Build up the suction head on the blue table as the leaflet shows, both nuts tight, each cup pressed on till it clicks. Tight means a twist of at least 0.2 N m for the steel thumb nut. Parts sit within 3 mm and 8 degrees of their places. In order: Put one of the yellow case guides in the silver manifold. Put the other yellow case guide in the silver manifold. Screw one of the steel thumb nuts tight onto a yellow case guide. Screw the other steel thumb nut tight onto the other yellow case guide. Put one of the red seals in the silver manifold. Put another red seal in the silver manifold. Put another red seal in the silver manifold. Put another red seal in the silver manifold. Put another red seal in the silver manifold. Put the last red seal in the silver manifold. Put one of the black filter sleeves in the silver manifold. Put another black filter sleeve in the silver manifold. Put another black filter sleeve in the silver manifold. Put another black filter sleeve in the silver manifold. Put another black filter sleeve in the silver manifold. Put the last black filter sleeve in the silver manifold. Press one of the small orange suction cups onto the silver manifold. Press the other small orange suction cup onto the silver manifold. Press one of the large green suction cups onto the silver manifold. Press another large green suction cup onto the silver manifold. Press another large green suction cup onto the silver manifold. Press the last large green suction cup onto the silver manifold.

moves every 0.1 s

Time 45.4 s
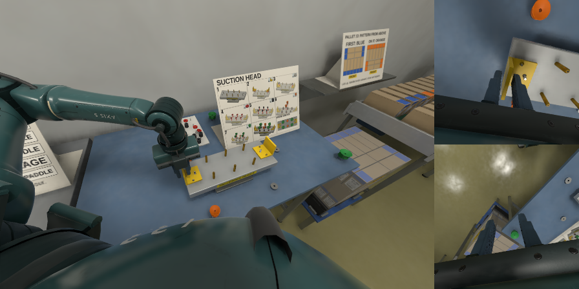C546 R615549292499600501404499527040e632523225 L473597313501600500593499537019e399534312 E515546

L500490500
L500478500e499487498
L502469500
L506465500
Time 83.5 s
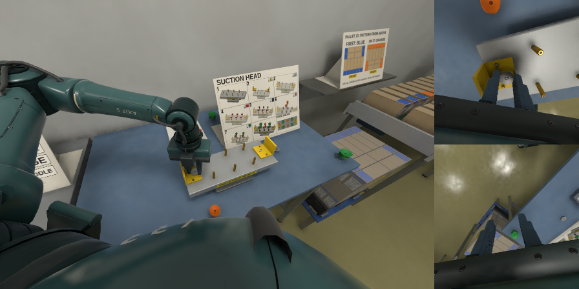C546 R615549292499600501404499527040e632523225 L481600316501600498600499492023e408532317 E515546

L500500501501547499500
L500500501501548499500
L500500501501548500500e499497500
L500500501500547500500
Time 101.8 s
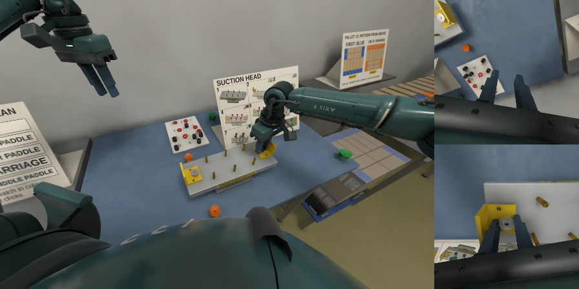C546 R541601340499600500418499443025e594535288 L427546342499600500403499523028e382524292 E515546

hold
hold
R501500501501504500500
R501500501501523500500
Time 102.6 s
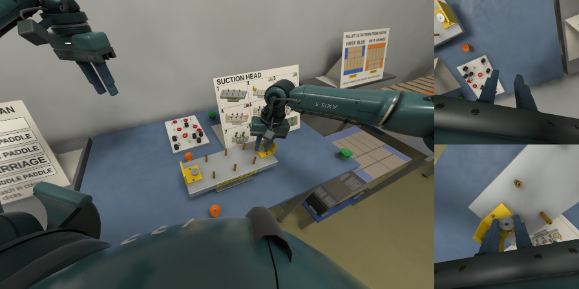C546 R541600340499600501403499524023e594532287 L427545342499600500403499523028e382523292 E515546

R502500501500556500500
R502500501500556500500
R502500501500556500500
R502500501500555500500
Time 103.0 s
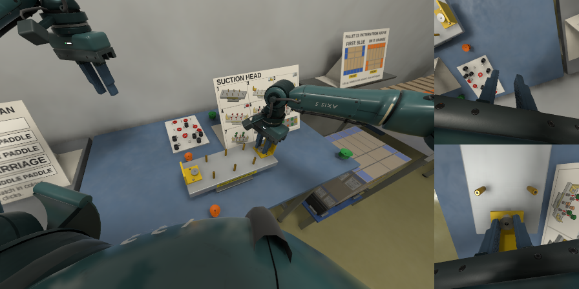C546 R541600340500600501453499588023e593532287 L427545342499600500403499523028e382523292 E515546

R502500501500555499500
R502500501500555499500
R502500501500555500500e499493500
R502500501500556500500
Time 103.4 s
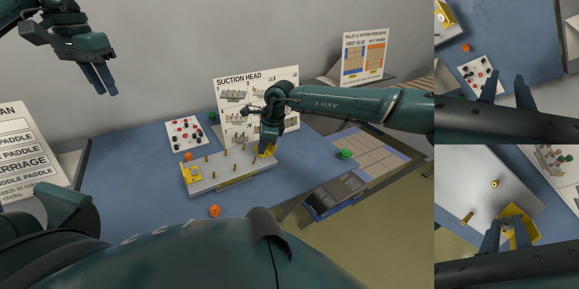C546 R541601339500600501533499594023e593530288 L427546342499600500403499523028e382523292 E515546

R502500500500556499500
R502500500500555499500
R502500500500555500500
R502500500500555500500
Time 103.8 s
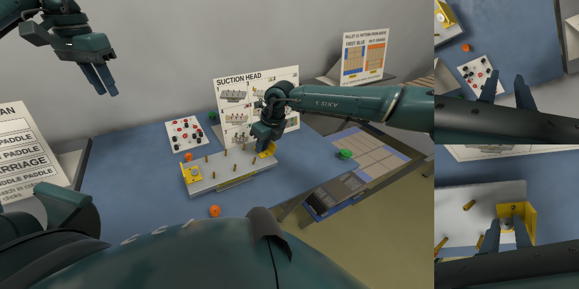C546 R541601339501600500592499540023e593529287 L427546342499600500403499523028e382523292 E515546

R502500500500556499500
R502500500500555500500
R502500500500555500500
R502500500499556500500e496491501
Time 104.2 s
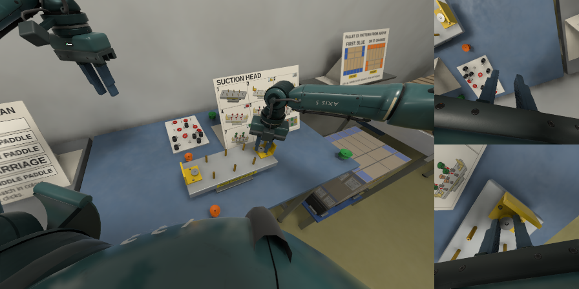C546 R541601339500600500591500459023e592527287 L427546342499600500403499523028e382523292 E515546

R502500500499555500500
R502499500500555499500
R502499500500555499500
R502499500500555500500
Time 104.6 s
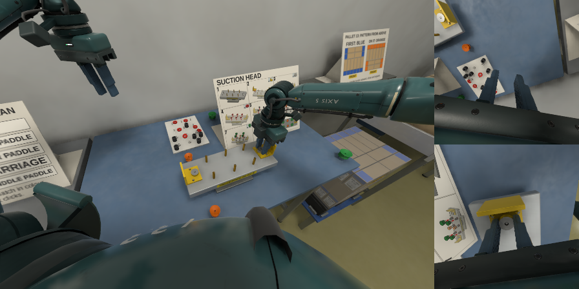C546 R540601340499600499532500405023e591524288 L427546342499600500403499523028e382523292 E515546

R502499501500555500500
R502499501499556500500
R502499501500552500500
R502499501500532499500
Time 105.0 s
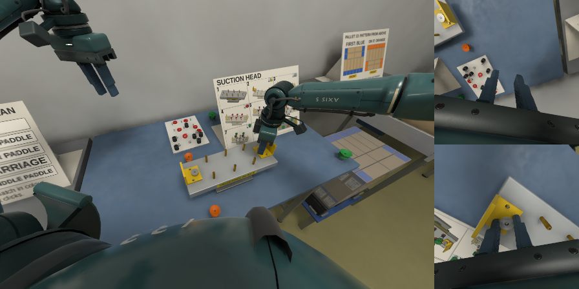C546 R541601340499600500458499409023e590522288 L427546342499600500403499523028e382523292 E515546

R502499501500512499500
hold
hold
R502499501500501500514
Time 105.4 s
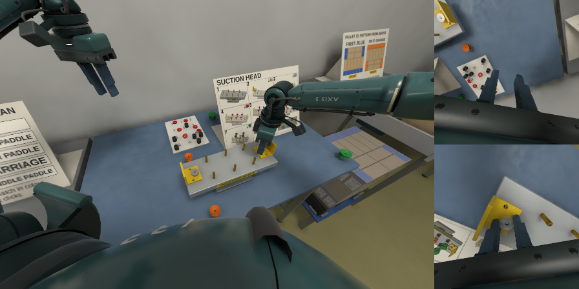C546 R541601340499600499454499411023e590522288 L427546342499600500403499523028e382523292 E515546

R501499501500501500505
hold
hold
R500500500500496499500
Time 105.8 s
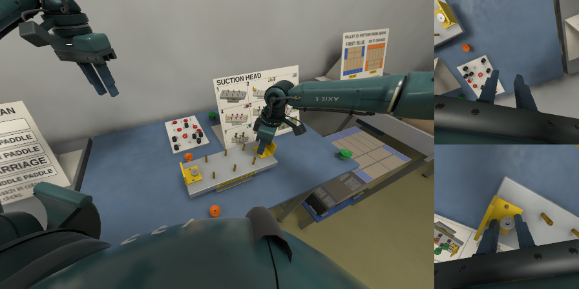C546 R541601340499600499454499411028e590522288 L427546342499600500403499523028e382523292 E515546

R500500500500477499500
R500500500500457500500
R500501500500449500500
R500501500500448500500
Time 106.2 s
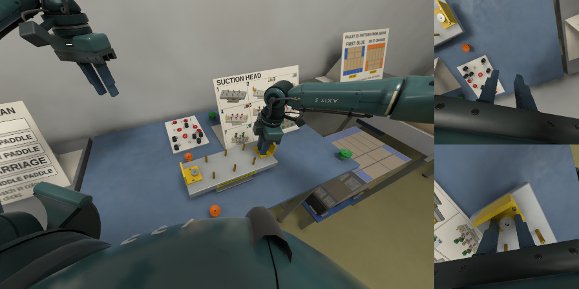C546 R541601340500600499515499401028e591524288 L427546342499600500403499523028e382523292 E515546

R500500500500447500500
R500500500500447500500
R500500499500447500500e501502500
R500500500500447500500
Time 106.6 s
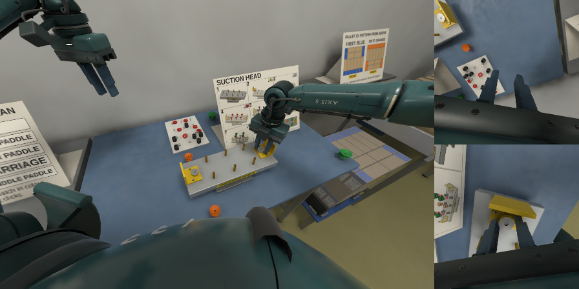C546 R541601340500600499576499435028e592526288 L427546342499600500403499523028e382523292 E515546

R500500500500447500500
R501500500500447500500
R500500500500447500500
R500500500500447500500
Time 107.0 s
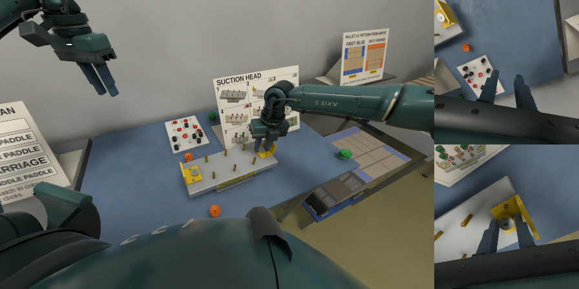C546 R541601339501600500600499509028e592528288 L427546342499600500403499523028e382523292 E515546

R500500500500447500500
R500500500500447500500
R500500500500447500500
R500500500500447500500e500500500
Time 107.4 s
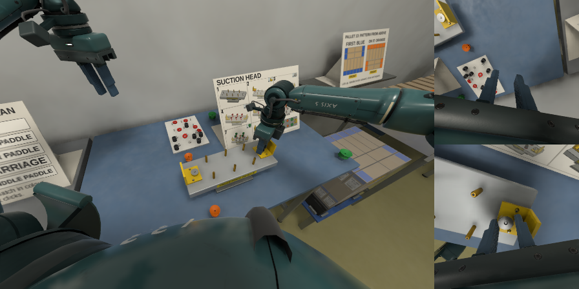C546 R541601339501600501554499584028e593530288 L427546342499600500403499523028e382523292 E515546

R500500500500447500500
R500500500500447500500
R500500500500446500500
R500500500500447500500
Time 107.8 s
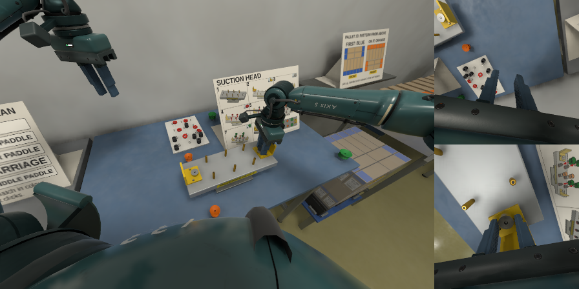C546 R542601340500600501476499597028e593532288 L427546342499600500403499523028e382523292 E515546

R500500500500447500500
R500500500500447500500
R500500500500447500500
R500500500500447500500
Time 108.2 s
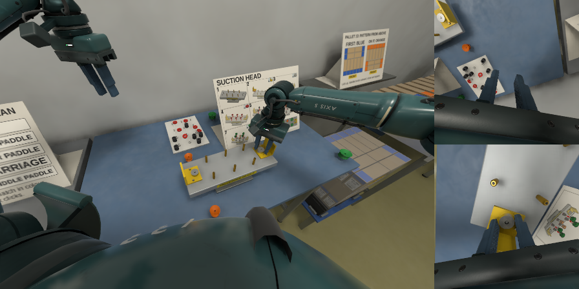C546 R542601340499600501419499558028e594533287 L427546342499600500403499523028e382523292 E515546

R500500500500448500500e501499499
R500500500500448500500
R500500500500447500500
R500500500500449500500
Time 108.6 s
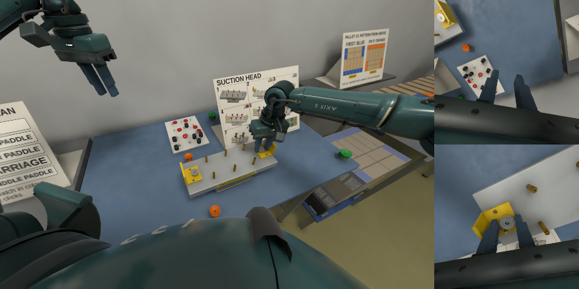C546 R541601341498600500404499472028e594534287 L427546342499600500403499523028e382523292 E515546

R500500500500461499500
R500500500500476499500
R500500500500489500500
hold
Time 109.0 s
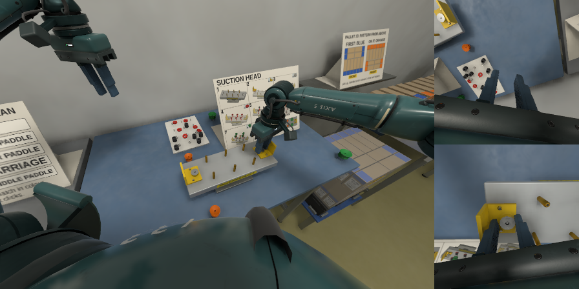C546 R541601341499600500417499444028e594534287 L427546342499600500403499523028e382523292 E515546

hold
R500500500500500500472
hold
hold
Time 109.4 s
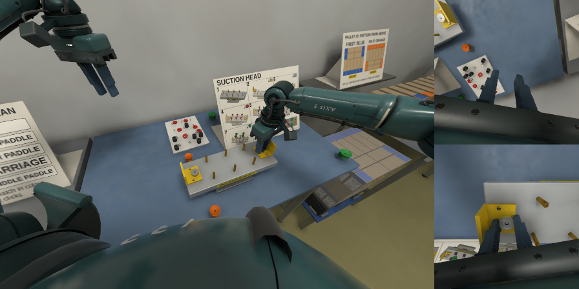C546 R541601340499600500418499443024e594534287 L427546342499600500403499523028e382523292 E515546

hold
R501500501500504500500
R501500501500523500500
R501500501500544500500
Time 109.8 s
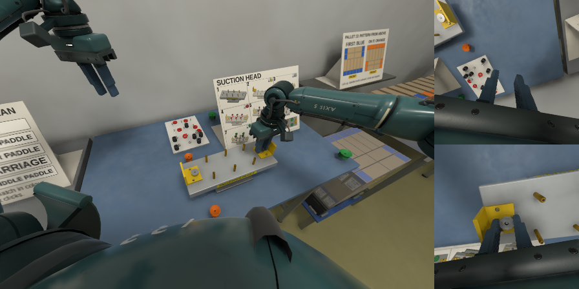C546 R541601340499600500407499464023e594534288 L427546342499600500403499523028e382523292 E515546

R501500501500554500500e499494500
R501500501500555500500
R501500501500555500500
R501500501500555500500
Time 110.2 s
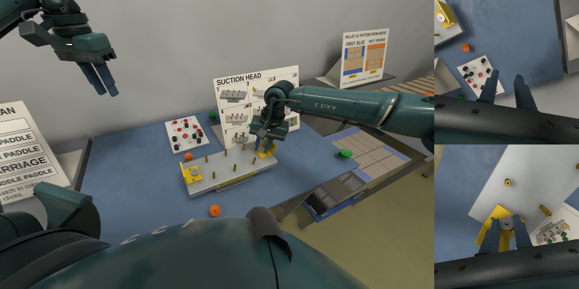C546 R541601340499600501410499544023e593533288 L427546342499600500403499523028e382523292 E515546

R501500501500556500500
R502500501500556499500
R502500501500556499500
R502500501500555500500
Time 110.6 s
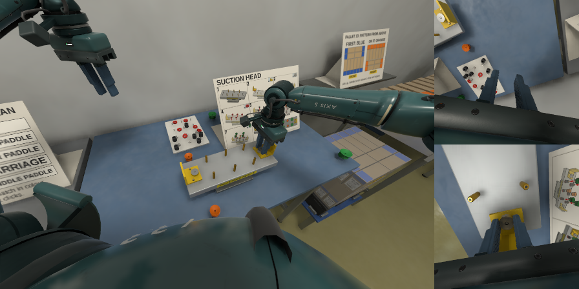C546 R542601340500600501462499593023e593532288 L427546342499600500403499523028e382523292 E515546

R502500501500555500500
R502500501500555499500e499494500
R502500501500555499500
R502500501500555499500
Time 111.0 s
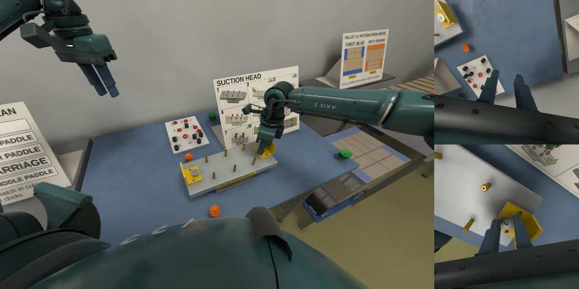C546 R541602339501600500542499591023e593531288 L427546342499600500403499523028e382524292 E515546

R502499501500555499500
R502499501500556500500
R502499501500556500500e498492500
R502499501500555499500
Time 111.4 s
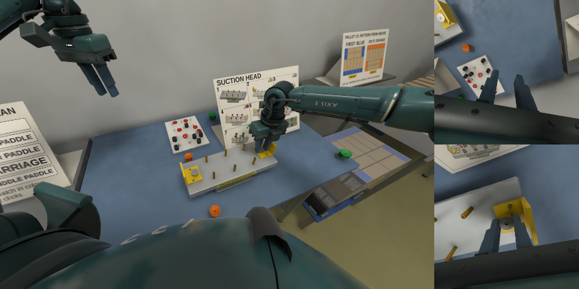C546 R541601339500600499598500520023e593529288 L427546342499600500403499523028e382523292 E515546

R502499501500556499500
R502499501500556499500
R502499501500555499500
R502499501500555499500
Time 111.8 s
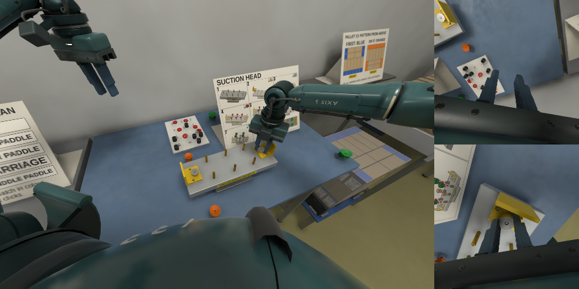C546 R540601340500600499581499442023e592527288 L427546342499600500403499523028e382523292 E515546

R502499501500555499500
R501499501500556499500
R501499501500556499500
R502499501500555499500
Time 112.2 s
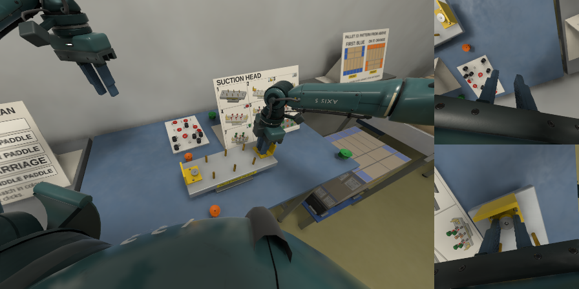C546 R540601340499600499512499401023e591525288 L427546342499600500403499523028e382523292 E515546

R502499501500555500500e497491500
R502499501500552500500
R501499501500533499500
R501499501500512499500
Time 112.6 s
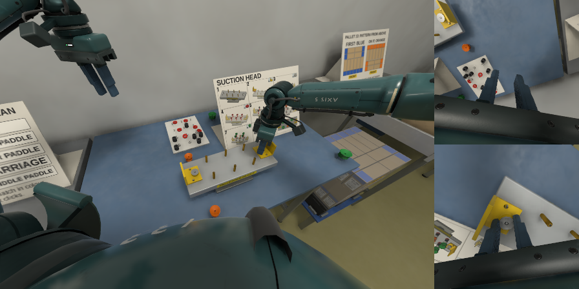C546 R541601340499600499454499411023e590522288 L427546342499600500403499523028e382523292 E515546

hold
hold
R501499501500500500514
R501499501500500500505
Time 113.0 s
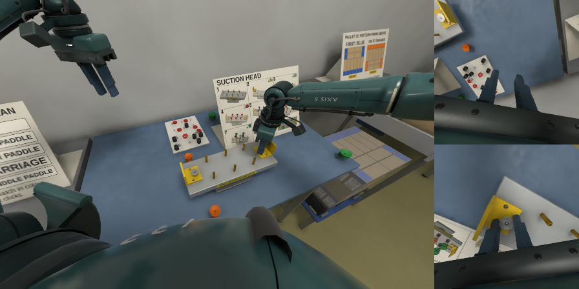C546 R541601340499600499454499411028e590522288 L427546342499600500403499523028e382523292 E515546

hold
hold
R500500500500497500500
R500500500500478500500
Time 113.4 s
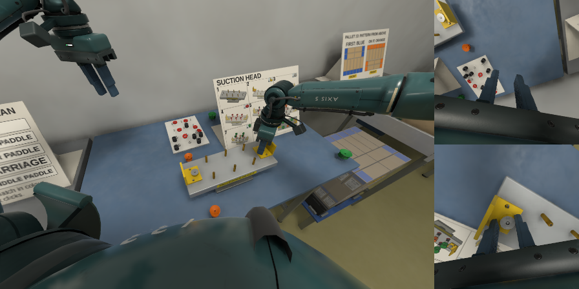C546 R541601341499600499459499409028e590522288 L427546342499600500403499523028e382523292 E515546

R500501500500458500500
R500501500500448500500
R501500500500447500500
R500500500501447500500
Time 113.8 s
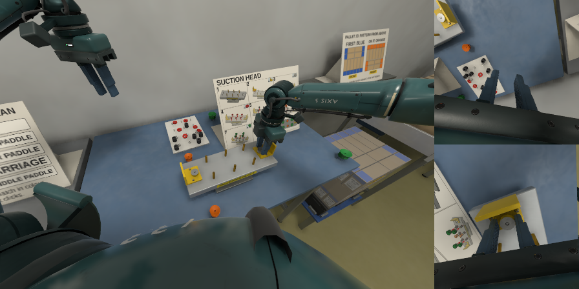C546 R541601340499600499525499403028e591525288 L427546342499600500403499523028e382523292 E515546

R500500499501447500500
R500500499500447500500
R500500500500447499500
R500500501500447500500e500501500
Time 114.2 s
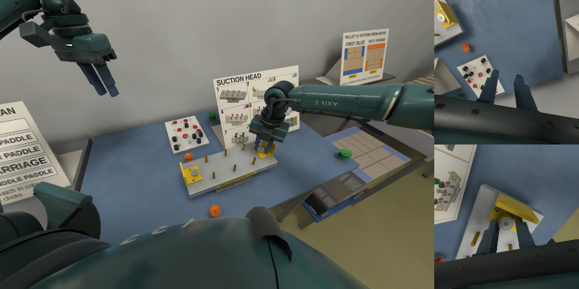C546 R541601340501600499587499451028e592528288 L427546342499600500403499523028e382523292 E515546

R500500500500447500500
R500500500500447500500
R500500499500447500500
R500500500500447500500
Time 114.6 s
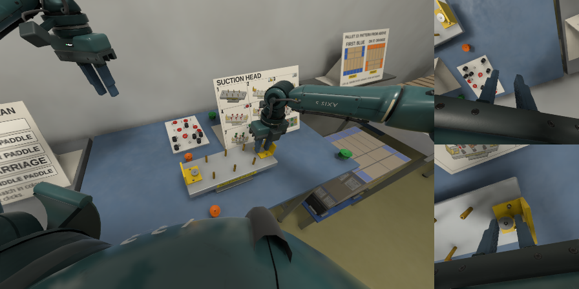C546 R541601339501600500596499530028e593529288 L427546342499600500403499523028e382523292 E515546

R500500500500447500500
R500500500500447500500
R500500500500447500500
R500500500500447500500
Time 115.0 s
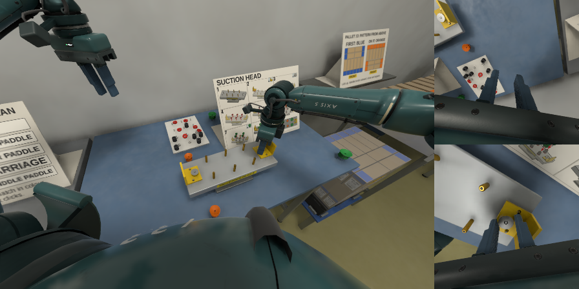C546 R542601339501600501536499593028e593531288 L427546342499600500403499523028e382523292 E515546

R500500500500447500500
R500500500500447500500e500500500
R500500500500447500500
R500500501500447500500
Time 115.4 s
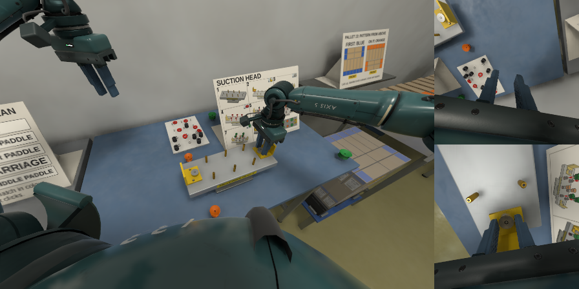C546 R542601340500600501466499594028e593532288 L427546342499600500403499523028e382523292 E515546

R501500500500447500500
R501500500500447500500
R500500500500447500500
R499500500500447500500
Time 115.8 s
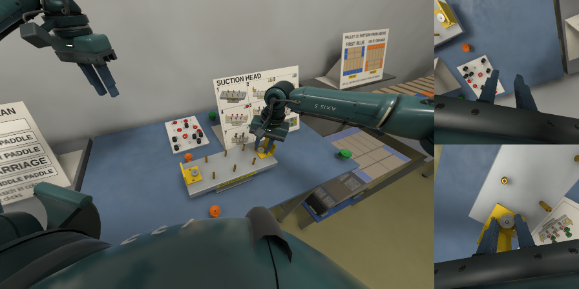C546 R542601340499600501409499541028e594534287 L427546342499600500403499523028e382524292 E515546

R500500500500447500500
R500500500500447500500e501499499
R500500500500449500500
R500500500500461499500
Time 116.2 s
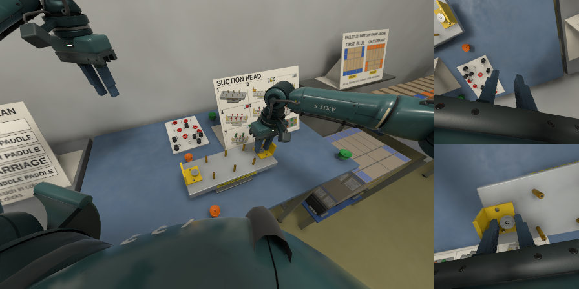C546 R541601341498600500407499464028e594534287 L427546342499600500403499523028e382524292 E515546

R501500500500476499500
R501500500500489500500
hold
hold
